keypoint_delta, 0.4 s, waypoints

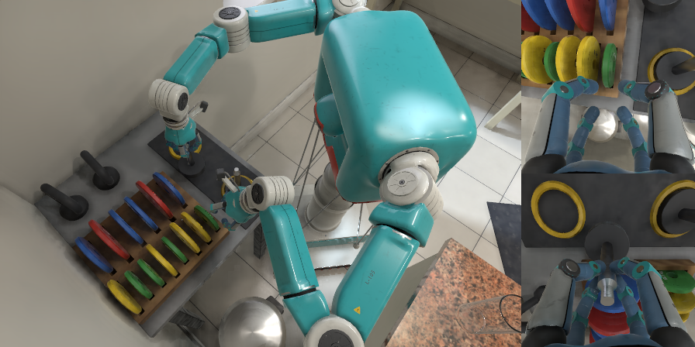R -195 768 488, 0 100 0, 6 0 -100, 13, tips 0 -13 122, 12 0 122, 0 13 123, -15 0 122. L -76 764 298, -52 84 15, -6 -21 98, 35, tips 0 24 123, 24 0 123, 0 -24 123, -24 0 123. Base. Camera 1670, 2 88 47, 100 -2 0

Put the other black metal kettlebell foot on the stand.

R496498513500499486498499512t500522485i468502474m500467474r531502476 L501500500499500496499498505t500500499i500500500m500500500r500500500 B500500500
